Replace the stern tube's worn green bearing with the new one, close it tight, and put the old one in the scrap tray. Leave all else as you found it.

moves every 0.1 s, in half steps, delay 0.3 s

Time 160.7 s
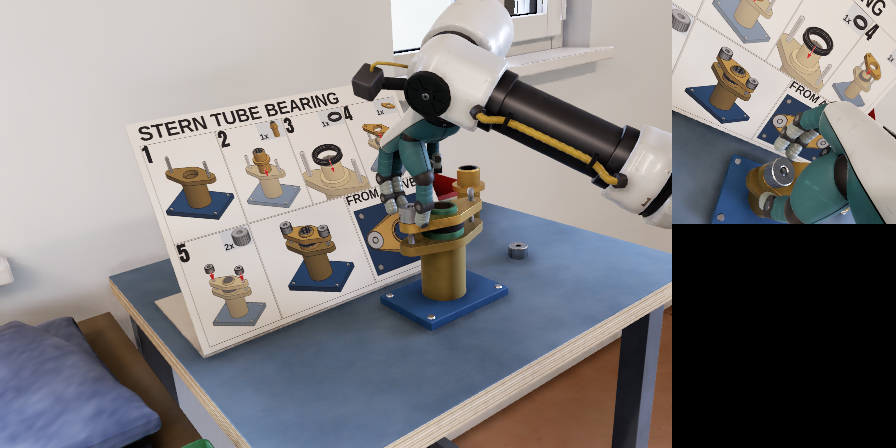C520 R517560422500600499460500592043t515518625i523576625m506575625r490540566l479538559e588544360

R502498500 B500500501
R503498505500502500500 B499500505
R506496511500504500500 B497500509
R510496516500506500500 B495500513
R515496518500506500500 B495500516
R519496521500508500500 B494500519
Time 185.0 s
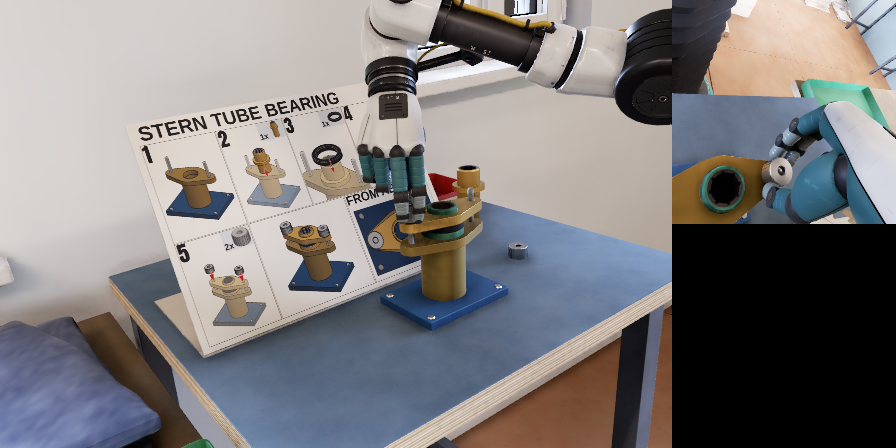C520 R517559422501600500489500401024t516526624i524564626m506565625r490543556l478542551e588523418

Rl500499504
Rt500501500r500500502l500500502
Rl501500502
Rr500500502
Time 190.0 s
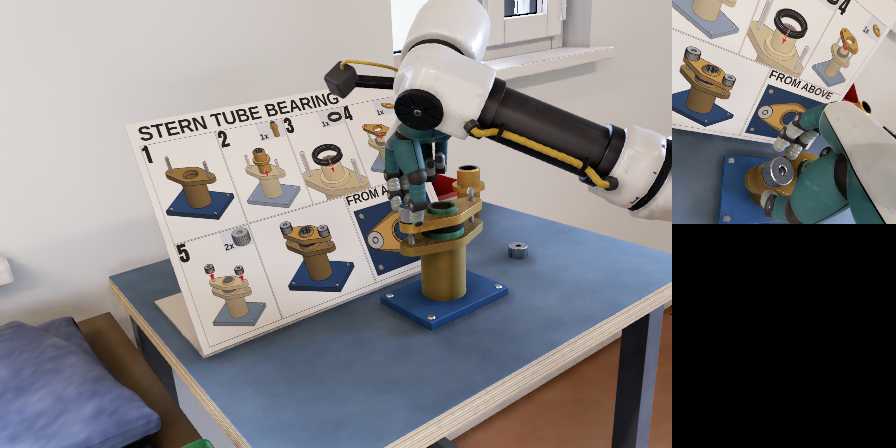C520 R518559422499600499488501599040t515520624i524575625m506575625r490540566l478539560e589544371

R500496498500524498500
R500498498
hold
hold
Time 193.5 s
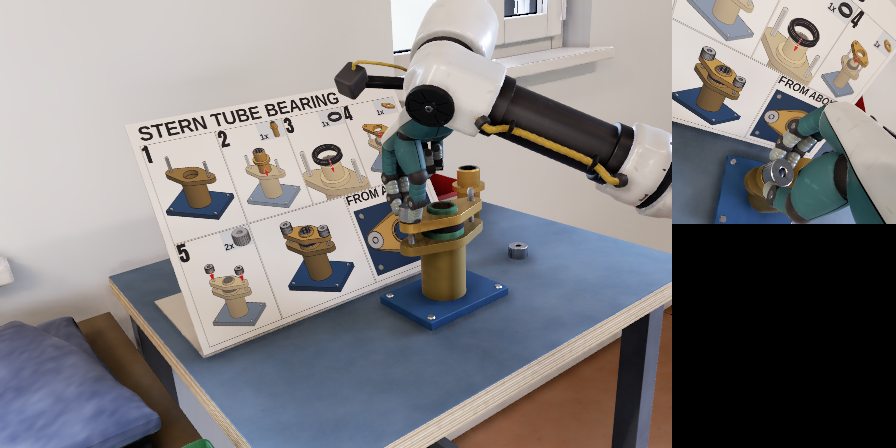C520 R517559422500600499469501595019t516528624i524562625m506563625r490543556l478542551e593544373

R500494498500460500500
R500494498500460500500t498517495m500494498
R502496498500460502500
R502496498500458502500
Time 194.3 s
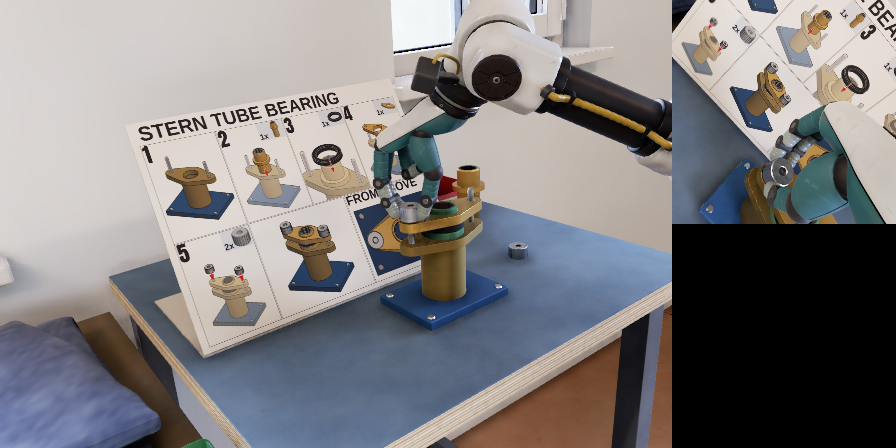C520 R517559422500600499421500562019t515528624i524562625m506563625r490543556l478542551e608542389

R500496500500460500500
R500496500500460500500
R500494500500460500500
R500496500500458500500
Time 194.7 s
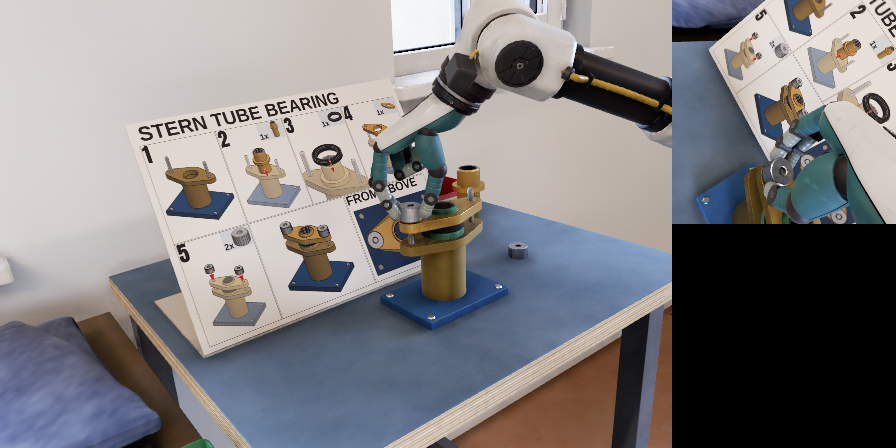C520 R517559422500600500408501540019t515528624i524562625m506563625r490543556l478542551e615537401

R500496500500460500500
R500496500498460500500
R500496502498460500500
R500494502500460500500
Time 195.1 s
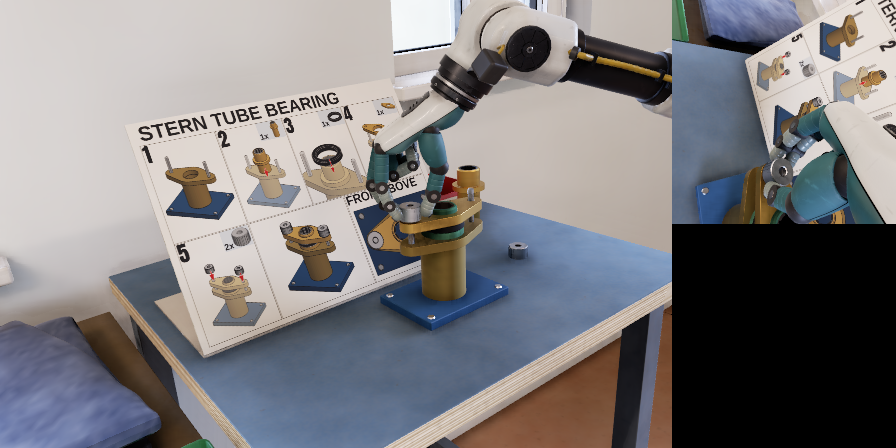C520 R518559422501600500401501512019t515528624i524562625m506563625r490543556l478542551e619530413

R500494500500460500500
R498496500500460500500
R498496502500460500500t499516495i499490497m500492496
R500496500500460500500
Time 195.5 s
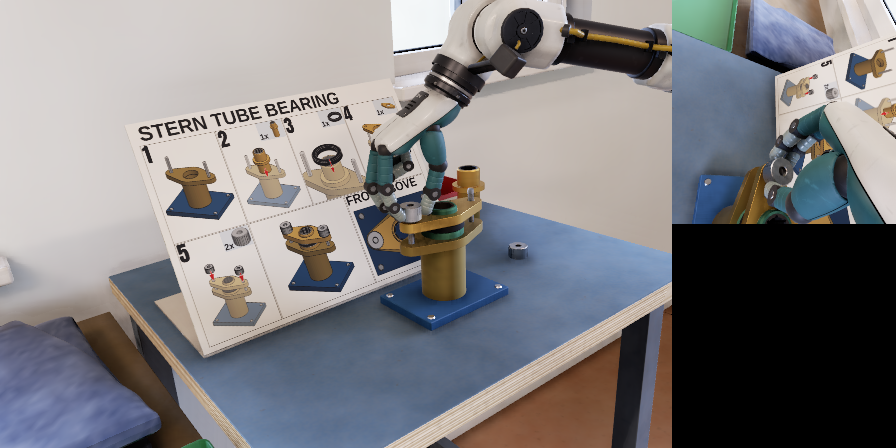C520 R518559422501600500402501479019t515528624i524562625m506564625r490543556l478542551e619522421

R500496500500458500500
R498494500500458500500
R498494500500458500500
R498496500500460500500
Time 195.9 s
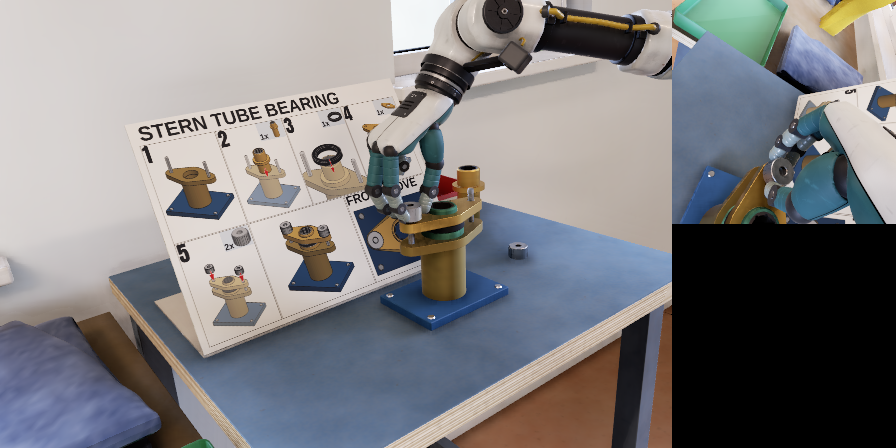C520 R518559422501600500412501452019t515529624i525562625m506564625r490543556l478542551e616519425

R498496500500460500500
R498496500500460500500
R498496500500460498500
R498496500500458498500
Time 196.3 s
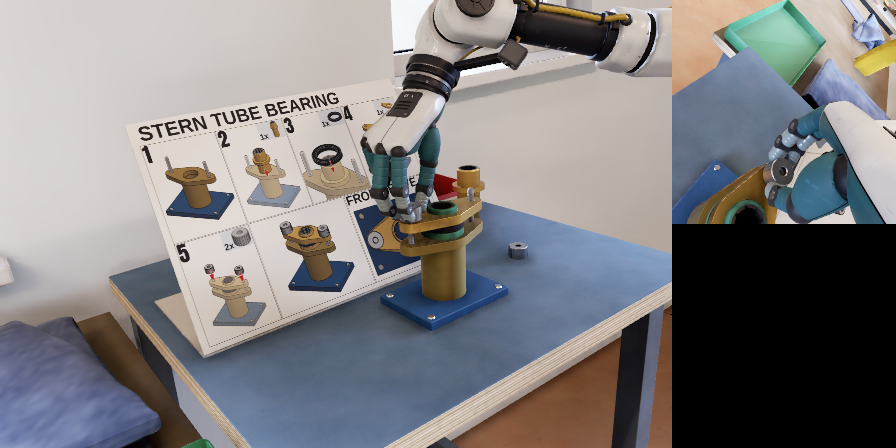C520 R518559422500600500430500428019t514529624i525562625m506564625r490543556l478542551e610519425

R496496499500458500500
R496496499500460500500
R496496499500460500500t501516495m500492497
R498496500500458500500
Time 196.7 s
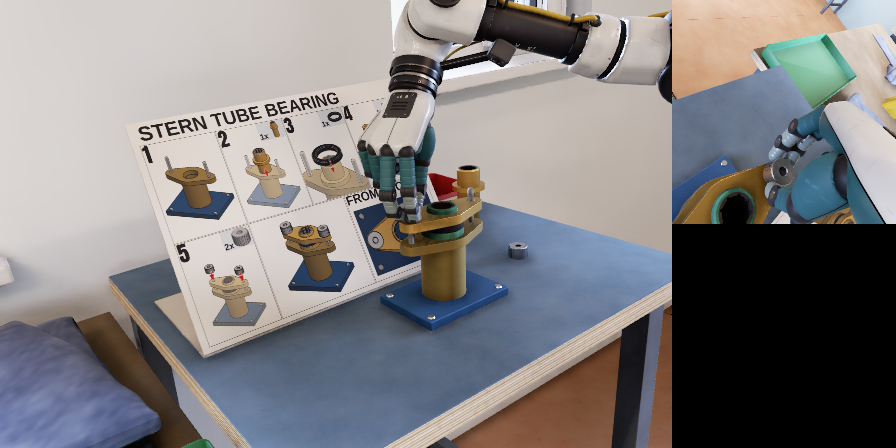C520 R518559422501600500454501411019t514529624i525562625m506564625r490543556l478542551e601521423

R498496498500468498500
R498496498500484498500
hold
hold
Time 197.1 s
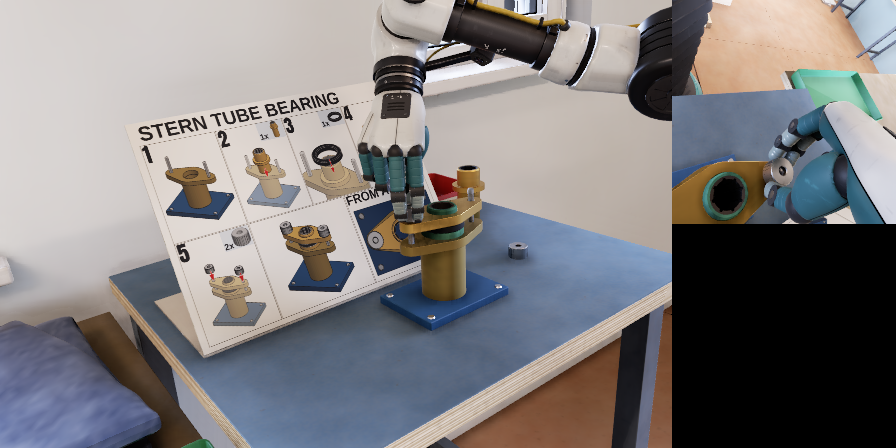C520 R518559422500600500482500402019t515529624i525562625m507564625r490543556l478542551e591523419

Rt500512497i498493498m499494498
Rt500504499i499498499m500498499
Rt500499500i500501500m500501500
Rt500497500i500503500m500503500
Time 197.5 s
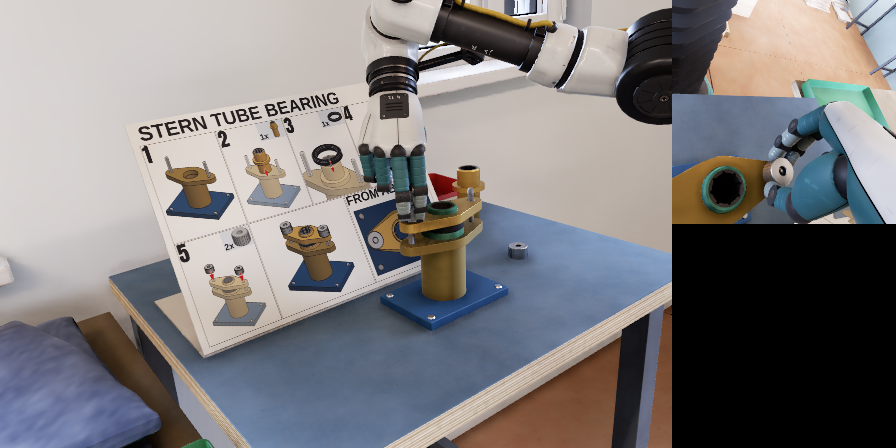C520 R518559422501600500489500401019t515528624i525562625m507564625r490543556l478542551e589523418

Rt500495500i500505500m500505500
Rt500490500i500512499m500509500r500498504l501498503
Rt500494500i499510499r500499503l501497504
Ri499505500r500498506l500499503
Rr500500504l500499502
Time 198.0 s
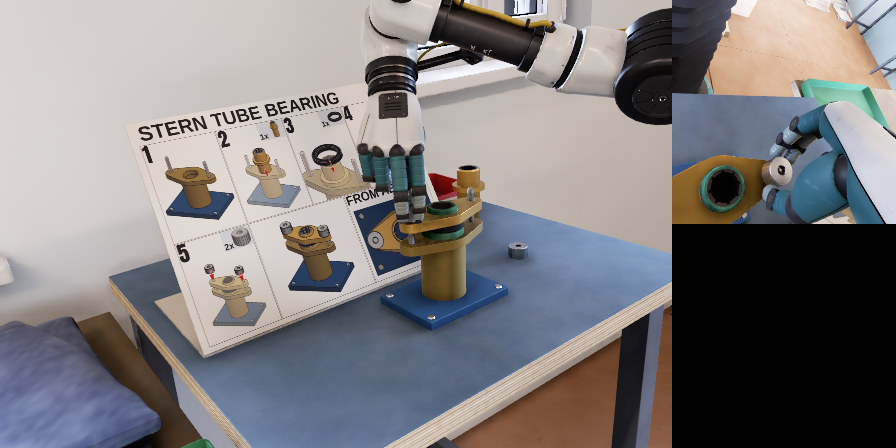C520 R517559422501600500489500401026t515525624i525566626m507567625r490543556l478542551e588523418

Rr500500504l500500502
Rr500500502
Rr500500502l500500502
Rr500500502
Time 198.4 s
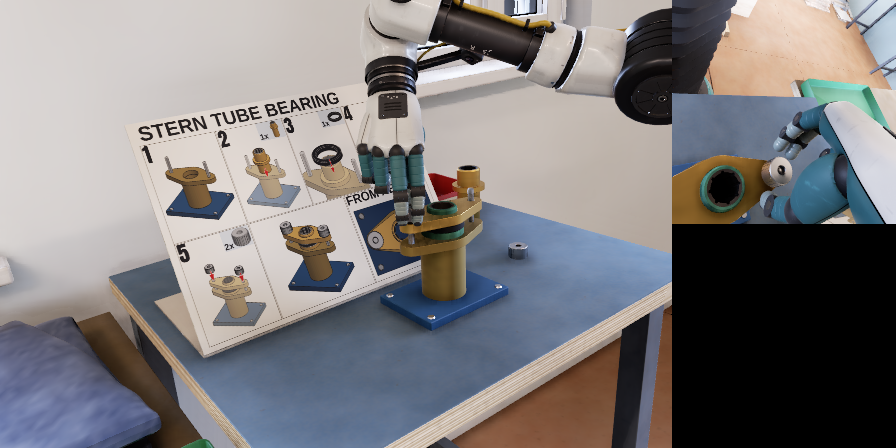C520 R517559422501600500489500401041t515519624i524575625m507575625r490541562l478540555e588523418

R500496498500502500500l500500502
R500496498500516500500r500499501
R502496498502532500500r500499501l501500501
R502496498502540500500
R502496498500540500500l501499501
R502496498500540502500
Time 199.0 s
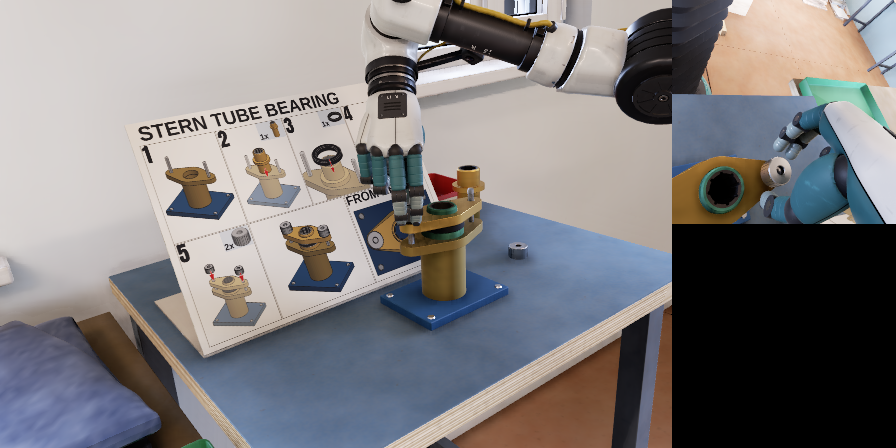C520 R517559422501600500484500401041t515519624i524574625m507575625r490541566l478540558e590523418

R500498498500540502500
R500498498500540500500
R500498498500540500500
R500496498500540500500
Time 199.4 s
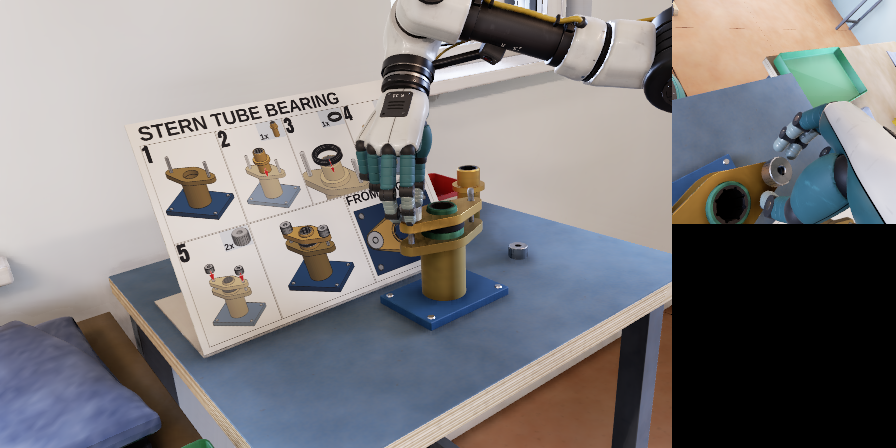C520 R518559423501600501457501410041t515519624i524574625m507575625r490540566l479539559e599522422

R501496496500540500500
R500498498500540500500
R500498498500540502500
R500498498502540502500
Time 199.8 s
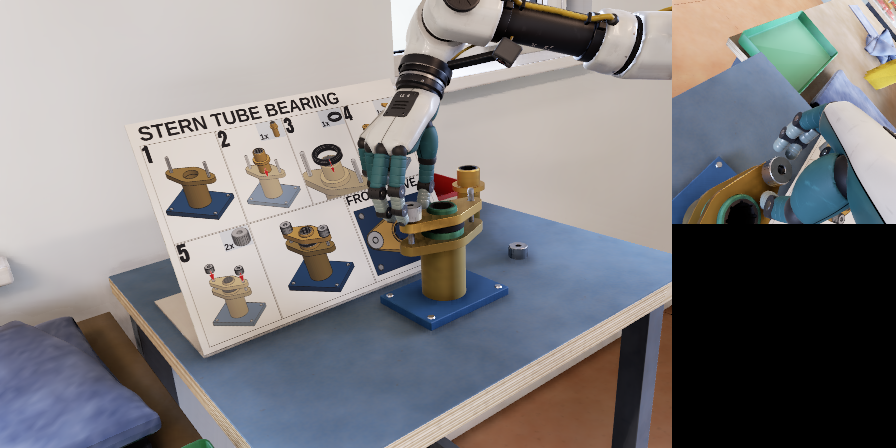C520 R518559423501600500435501424041t515519624i524574625m507575625r490540566l479539560e608519425

R501498496502540500500
R501498496500540500500
R499496496500540500500
R498496498500540500500
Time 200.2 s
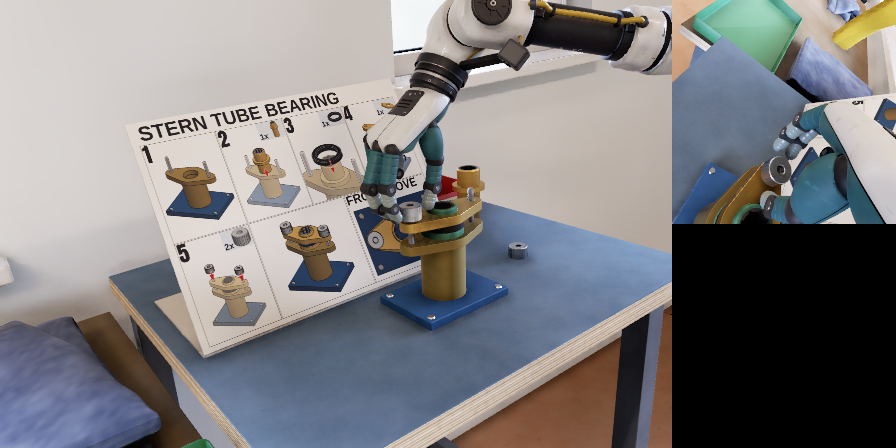C520 R518559423501600500416500446041t515519624i524574625m507575625r490540566l479539560e615518426

R498498498500540500500
R498498498500540500500
R500498498500540500500
R500498498502540498500
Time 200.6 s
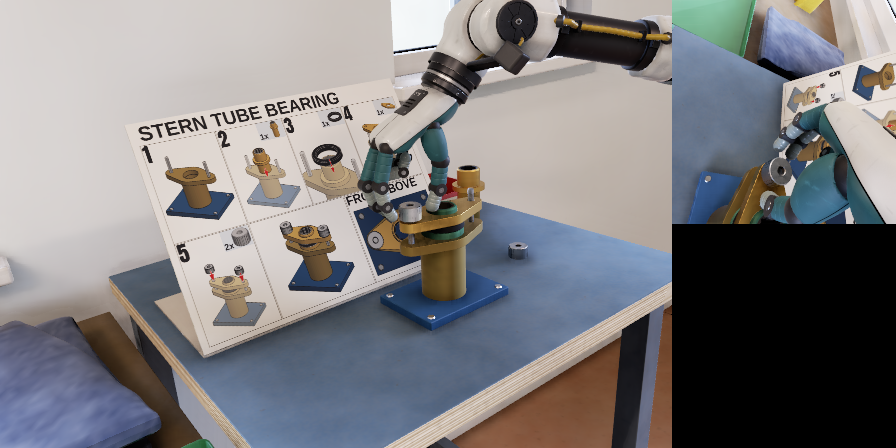C520 R518559422501600500404500472041t515519624i524574625m507575625r490540566l479539560e619521423

R498498498502540498500
R497498495502540500500
R498498498500540500500
R500498498500540500500
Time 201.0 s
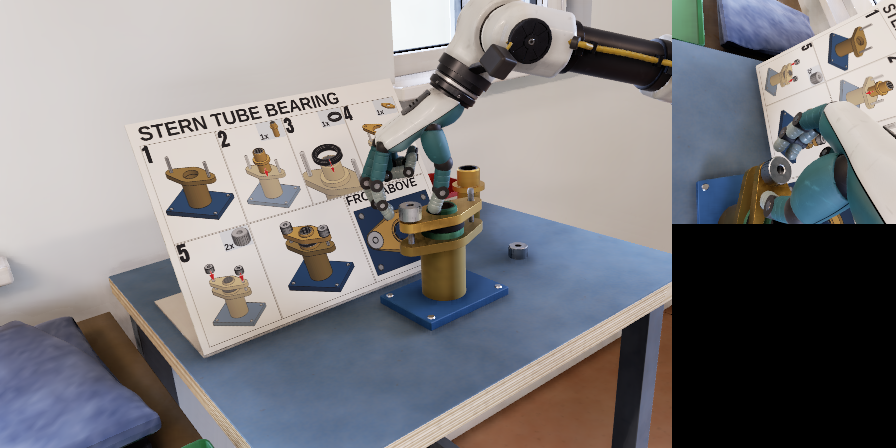C520 R518559423501600499400501505041t515519624i524574625m507575625r490540566l479539560e619528415

R498498498500540500500
R498500498500540498500
R498498498502540498500
R498498498502540498500
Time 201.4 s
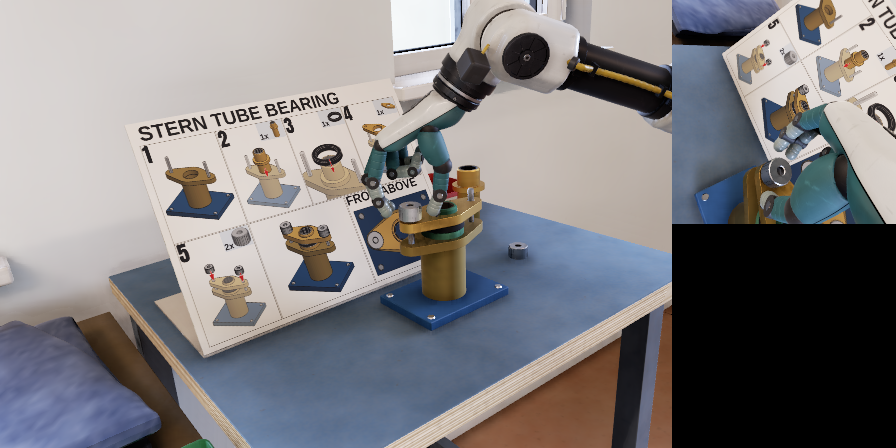C520 R518559423500600499406500534041t515519624i524574625m507575625r490540566l479539560e616536404

R499498496502540500500
R498498498500540500500
R500498498500540498500
R500498498500540498500
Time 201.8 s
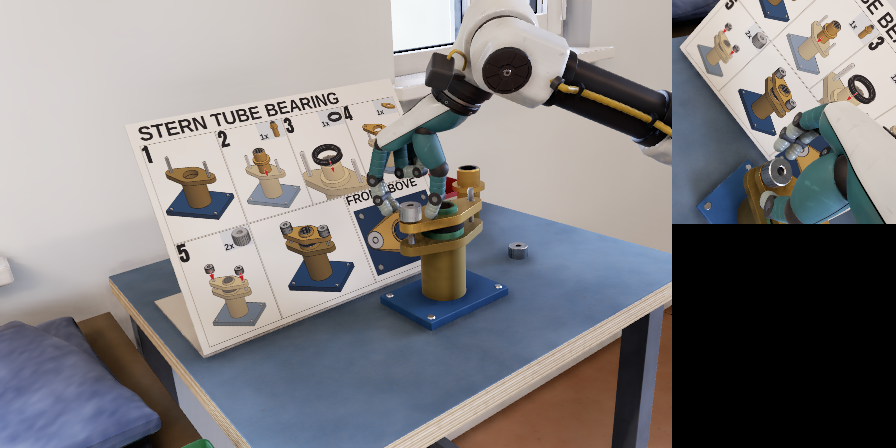C520 R518559422500600499420501560041t515519624i524574625m507575625r490540566l479539560e609542391

R498498498502540500500
R498496498502540500500
R500496498500538498500
R500498498500540498500
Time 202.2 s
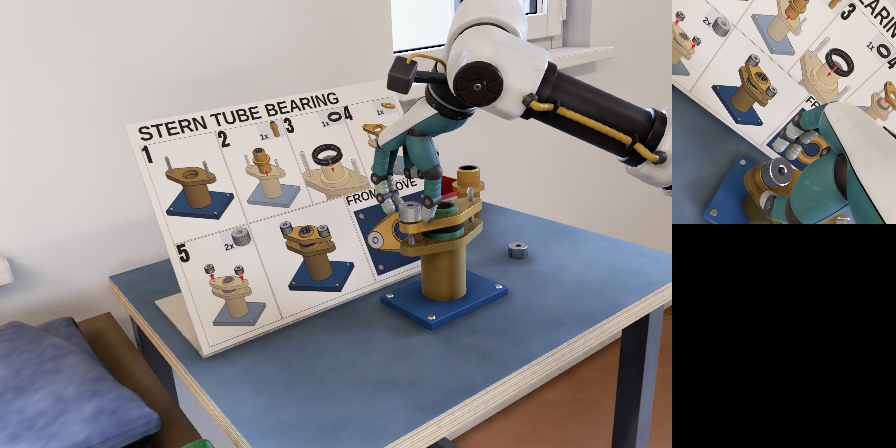C520 R518559422500600499438501578041t515519624i524574625m507575625r490540566l479539560e601544381

R500498498500540500500
R500498498500540500500
R500498498500540500500
R500498498500540500500
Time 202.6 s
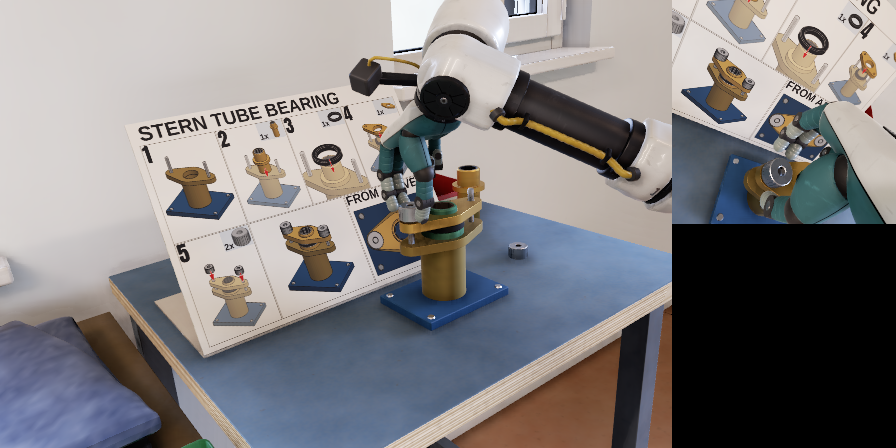C520 R518559422500600499466501594041t515519624i524574625m507575625r490540566l479539560e594544374

R500498498500540498500
R500498498500540498500
R500498498502536500500
R500496498502524500500
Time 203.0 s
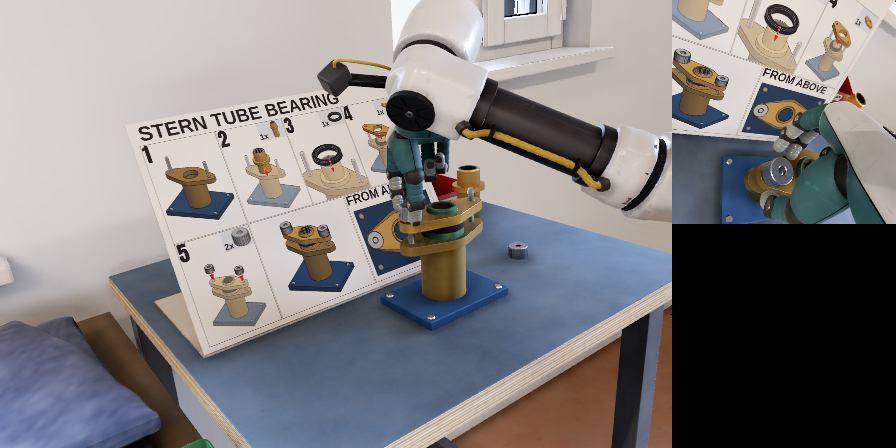C520 R518559422499600499491501600041t515519624i524574625m507575625r490540566l479539560e587543371

R500496498
hold
hold
Rt500504500i500495500m500496500
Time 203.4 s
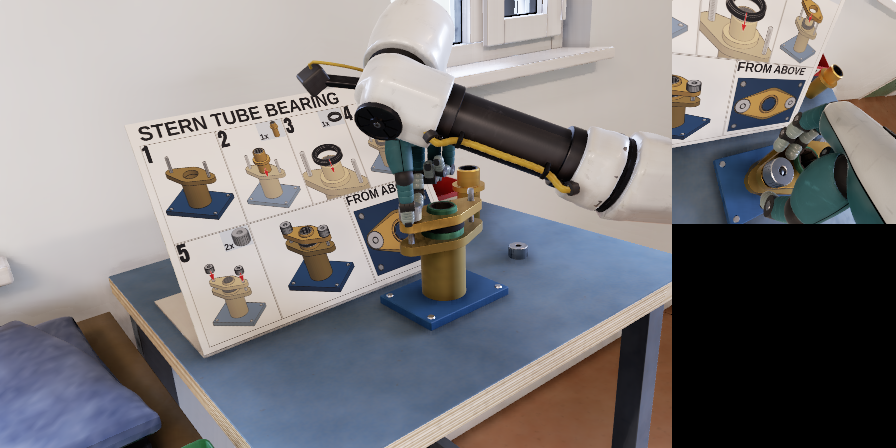C520 R518559422499600500519500598041t515519624i524574625m507575625r490540566l479539560e582542370

hold
Rt500504500i500495500m500496500
Rt500503500i500495500m500496500
Rt500503500i500495500m500496500
Rt500503500i500495500m500496500
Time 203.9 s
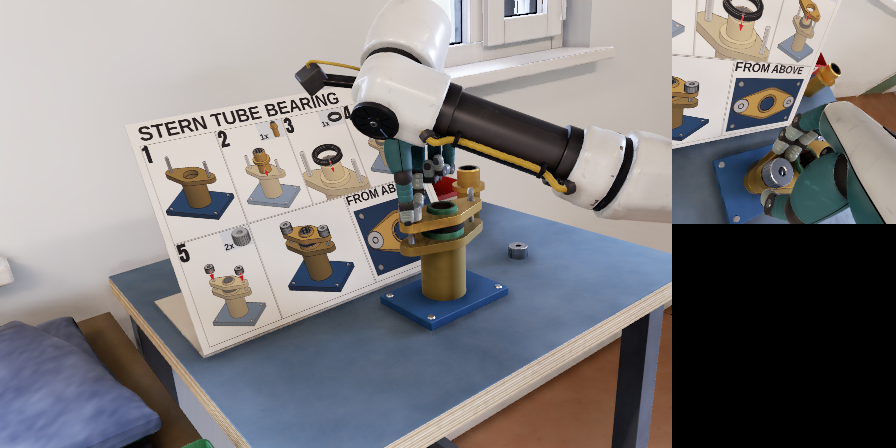C520 R517559422499600500520500598034t515522624i524571625m507572625r490540566l479539560e581542370

Rt500504500i500495500m500496500
Ri500495500m500496500
Rt500501500i500499500m500495500
Rt500503499i499497499m500499499
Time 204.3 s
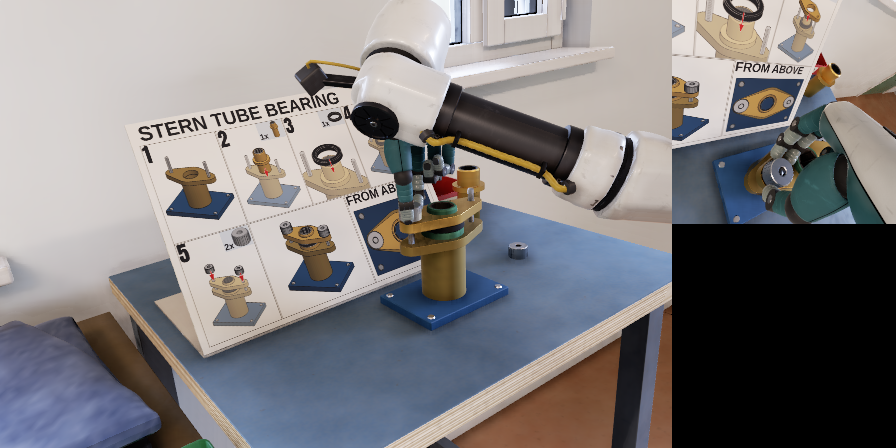C520 R517559422499600500520500598027t515525624i524565625m507567625r490540566l479539560e581542370

Rt500509498i499494498m499497498r500500498l500501498
Rt501513497i499493498m499496498r500500497l500500497
Rt501512497r500500497l501500497
Ri499493498m500495498r500500497l501500497
Rt501512497i499492498m500494498r500500497
Rr500500497l500500498
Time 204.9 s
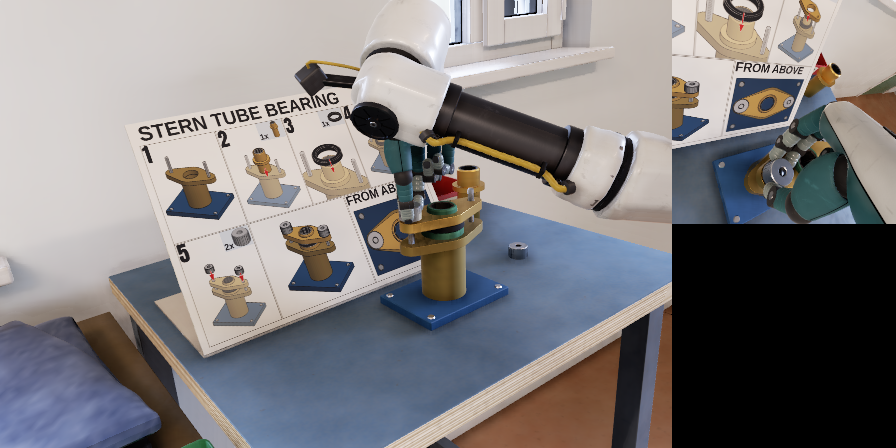C520 R517559423499600500520500598020t515528624i524562626m506564625r490540564l479539557e581542370

Rr500500497l500500498
R500498498500498500500l500501498
R500498498500484500500r500501497l500501498
R501496496500468500500
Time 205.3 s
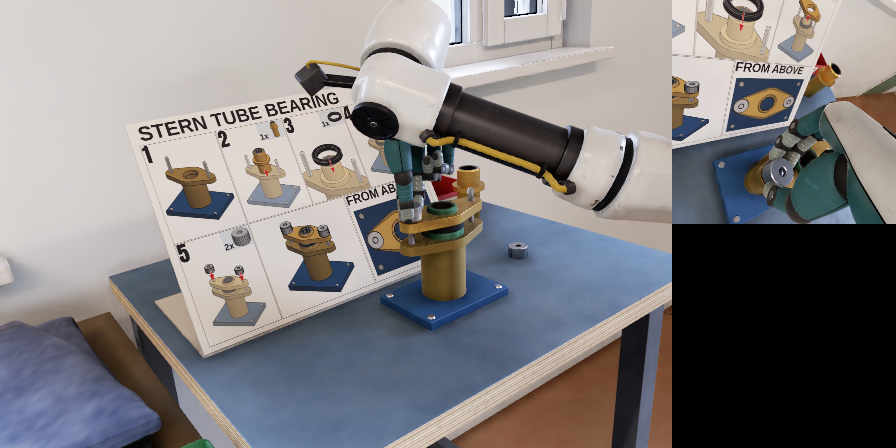C520 R517559423499600500520500598020t515528624i524562626m506564625r490540560l479539554e581542370

R501496496500460500500
R501498496500460500500t500513497r499501499l500501499
R501498496500460500500t500514496i498491497m500494498
R500498498500460500500r500501499l500501499
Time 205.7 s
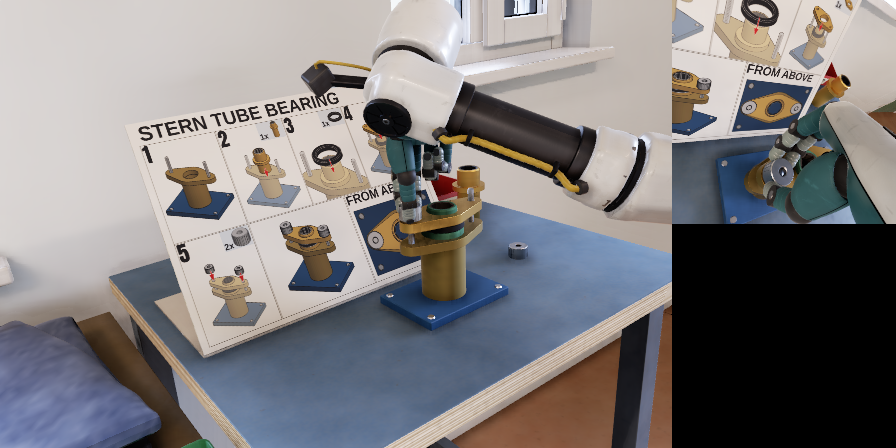C520 R517559422500600500505500600020t516528624i524562626m506564625r491541557l479540552e584542370

R500498498500460500500t500515496m500493498r500502499
R500498498500460500500t500516496i498490497
R500498498500458502500m500493497
R500498498500458502500
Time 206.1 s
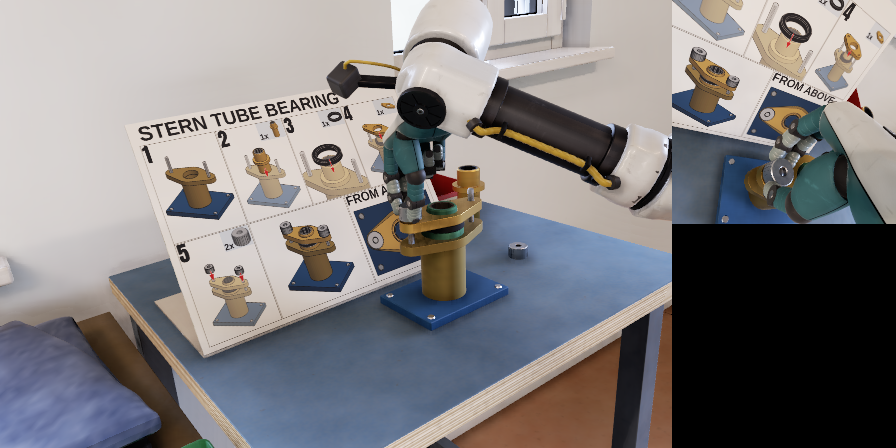C520 R517559422500600499476501597019t516528624i524562626m506563625r490542556l478541551e590544372

R502498498500460500500
R502498498500460500500
R500498498500460500500
R500498498500460500500
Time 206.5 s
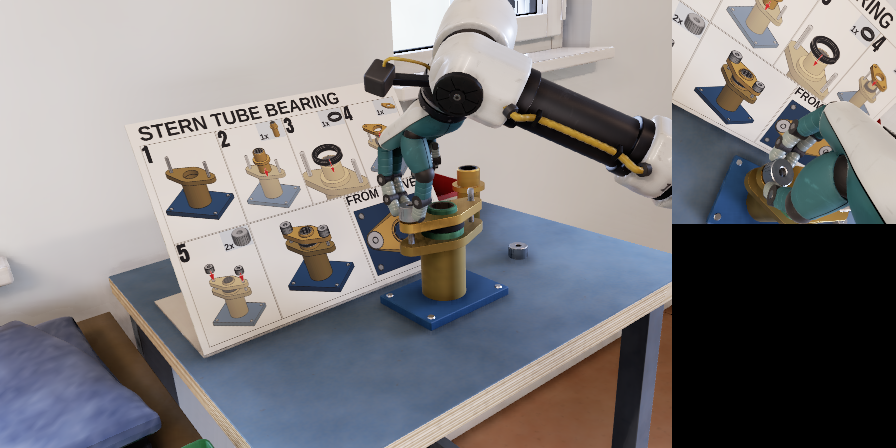C520 R517559422500600499449500586019t515528624i524562626m506563625r490543556l478542551e598545377

R500498498500460500500
R500498498500460500500
R500498498500460500500
R502498500500460500500
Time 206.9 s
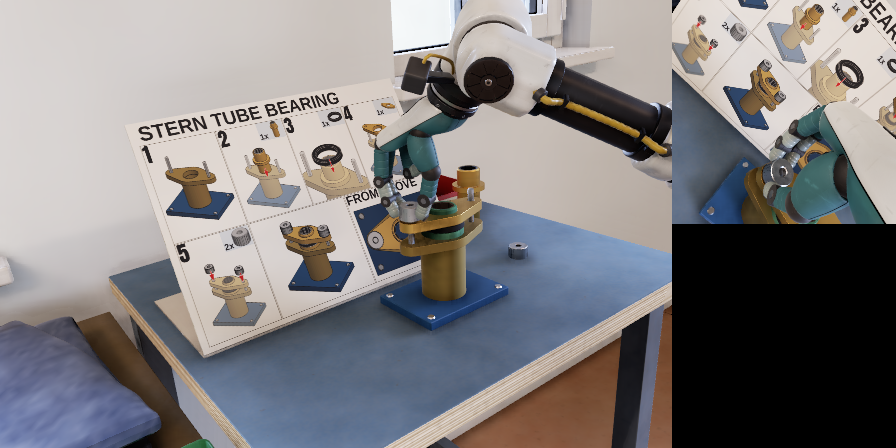C520 R517559422500600499426501567019t516528624i524562626m506563625r490543556l478542551e605543385

R502498500500460500500
R502498500500460500500
R500498500498460500500
R500498500498460500500
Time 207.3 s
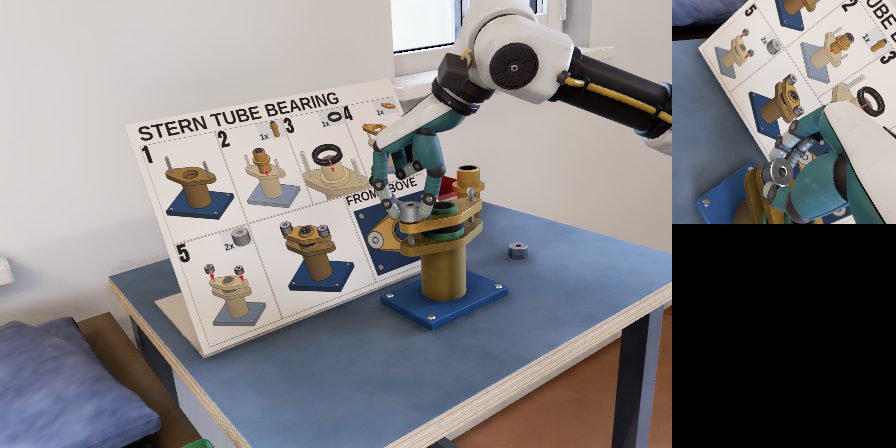C520 R517559422500600500410501543019t516528624i524562626m506563625r490543556l478542551e612539396

R500498500500460500500
R500498500500460500500
R500498500500460500500
R500498500500460500500
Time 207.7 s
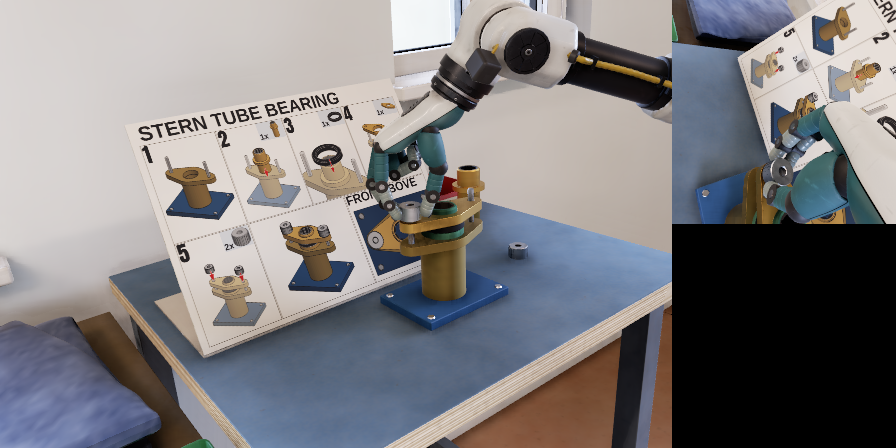C520 R517559422501600499402501518019t516528624i524562626m506563625r490543556l478542551e617532409

R500498500500462500500
R500498500500460500500
R500498500500460500500
R500496500500460500500
